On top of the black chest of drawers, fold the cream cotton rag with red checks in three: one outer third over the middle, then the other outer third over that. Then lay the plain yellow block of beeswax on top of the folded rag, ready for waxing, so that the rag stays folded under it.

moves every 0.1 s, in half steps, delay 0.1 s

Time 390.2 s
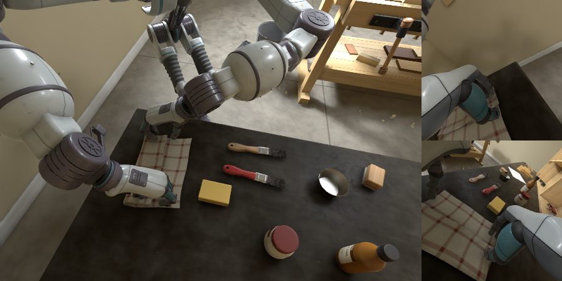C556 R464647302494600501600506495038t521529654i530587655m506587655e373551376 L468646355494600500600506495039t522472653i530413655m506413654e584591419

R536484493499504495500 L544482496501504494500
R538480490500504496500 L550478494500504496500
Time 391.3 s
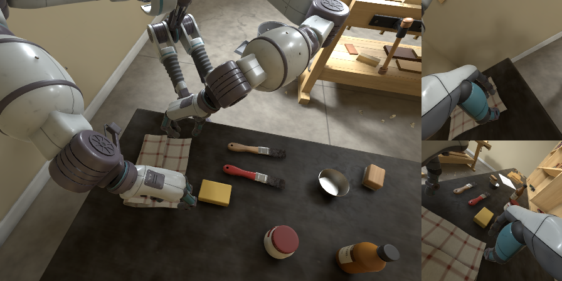C556 R477639297500600500600500491037t521529654i530587655m506587654e379547373 L485638353500600500600500491037t522471653i530413655m506414654e591584422

R502520508 L496522502
R504532514 L492534502
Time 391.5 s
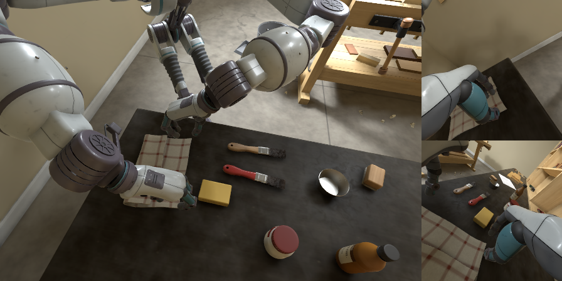C556 R477640297500600500600500491037t521529654i530587655m506587654e379548373 L485639353500600500600500491037t522471653i530413655m506414654e591585422

R505540515 L493540500
R503542511 L495540501
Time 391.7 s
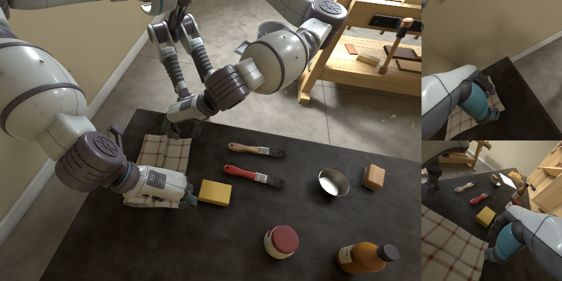C556 R478644299500600500600500491037t521529654i530587655m506587654e379549372 L484643353500600500600500491037t522471653i530413655m506414654e591588422

R501538505 L497538501
R501528503 L497528501
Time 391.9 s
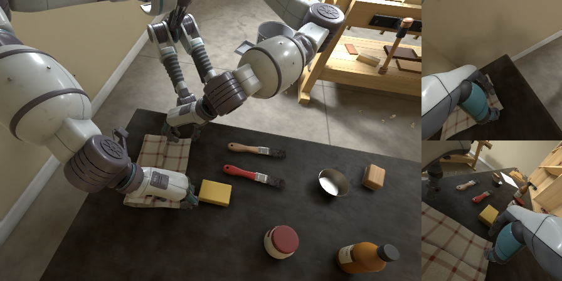C556 R478648300500600500600500491037t521529654i530587655m506587654e379551372 L483647353500600500600500491037t522471653i530413655m506414654e590591422

R501516503500498500500 L500516500
R500508500
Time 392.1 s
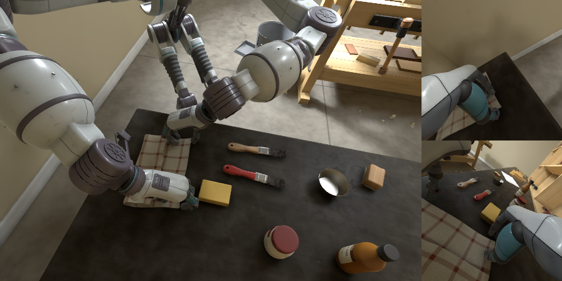C556 R478651300500600500600500491037t521529654i530587655m506587654e380551371 L483650353500600500600500491037t522471653i530414655m506414654e590592422

L500506500500498500500
R498506499t501505500i500495500m500497500 Lt500497500i500504500m500503500
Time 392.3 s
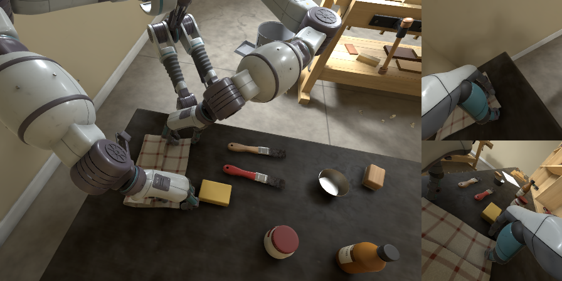C556 R478651300500600500600500492037t521529654i530587655m506587654e380551371 L483650353500600500600500491037t522471653i530413655m506414654e590592422

R496506500t501506500i500494500m500495500 L496504500t500495500i500505500m500504500
R495504501t501506500i500494500m500495500 L495504501i500506500m500504500
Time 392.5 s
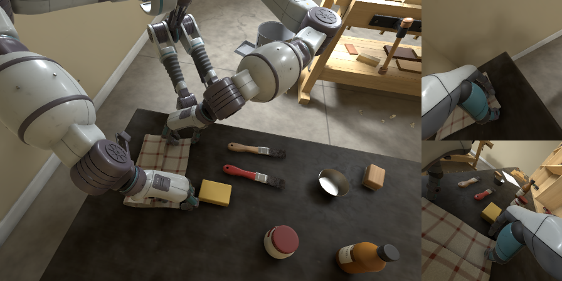C556 R478651300500600500600501491034t521530654i530584655m506585654e380551371 L483650353499600500600501492034t522469653i530415655m506415654e590592422

R496506500t500507500i500494500m500495500 L497506501t499496500i500506500m500504500
R497506501t500506500i500494500m500495500 L500506500t499496500i500506500m500504501
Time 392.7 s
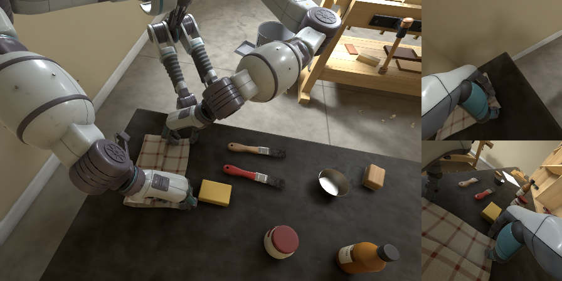C556 R477651301500600500600500492028t521533654i530580655m506582654e379551372 L482650353499600500600501492028t522466653i530419655m506418654e590592422

Rt500507499i500493499m500495500 L498506499t500496500i500506500m500504501
R498504499t501508499i500493499m500495500 Lt500496500i500507499m500505500
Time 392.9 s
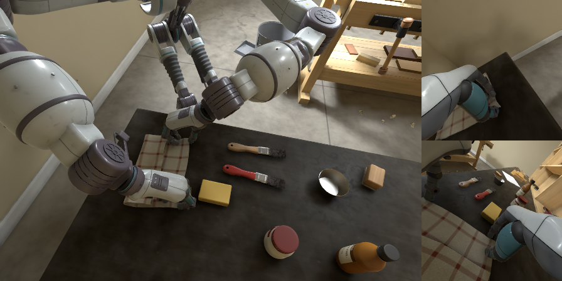C556 R477651301500600500600500492021t520536654i530576655m506579655e379551372 L482650353499600500600501492023t521464653i530422655m506421655e590592422

Rt501507499i500494500m500495500 Lt500496500i500507500m500505500
R498506499m500495500 Lt500496500i500506500m500505500
